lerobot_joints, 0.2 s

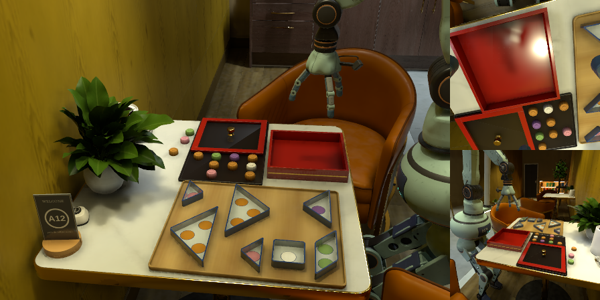R joints 0 -7 131 -1 46 -56, 294 -4 981, 0 -1 -100, 56 83 -1, 142, tips 0 -82 147, 71 41 147, -71 41 147. Torso joints 230. Base. Camera 184 1243 1538, 26 -82 -50, -96 -29 -2
{"j1.pos": 0.4, "j2.pos": -7.1, "j3.pos": 131.5, "j4.pos": -0.6, "j5.pos": 46.1, "j6.pos": -56.2, "grip.pos": 100, "thumb_x.pos": 0.0, "thumb_y.pos": -81.8, "thumb_z.pos": 146.7, "index_x.pos": 70.7, "index_y.pos": 40.8, "index_z.pos": 146.7, "middle_x.pos": -70.7, "middle_y.pos": 40.7, "middle_z.pos": 146.7, "t1.pos": 230.0, "forward.pos": 0.0, "left.pos": 0.0, "turn_left.pos": 0.0}

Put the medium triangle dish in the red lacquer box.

{"j1.pos": -6.5, "j2.pos": -7.1, "j3.pos": 133.4, "j4.pos": -1.3, "j5.pos": 43.9, "j6.pos": -42.4, "grip.pos": 100, "thumb_x.pos": 0.0, "thumb_y.pos": -81.8, "thumb_z.pos": 146.7, "index_x.pos": 70.7, "index_y.pos": 40.7, "index_z.pos": 146.8, "middle_x.pos": -70.7, "middle_y.pos": 40.7, "middle_z.pos": 146.8, "t1.pos": 230.0, "forward.pos": -0.2, "left.pos": 0.0, "turn_left.pos": 0.0}
